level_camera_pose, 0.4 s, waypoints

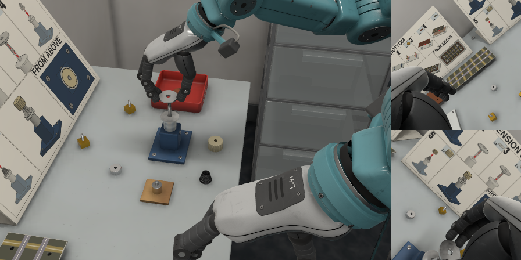R -42 482 638, 0 100 0, -99 0 15, 28, tips 15 26 124, 24 69 126, 6 69 125. L 56 386 239, 0 100 0, 100 0 -7, 96, tips 15 12 123, 21 -106 124, 4 -106 125. Base. Camera 614, 1 66 75, 100 -1 0
R490621410500600500401500515028t500500500i500500500m500500500 L514596310500600500600500493096t500500500i500500500m500500500 B500500500

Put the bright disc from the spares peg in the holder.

R490621409500600500401500515014t501506499i500498499m500497499
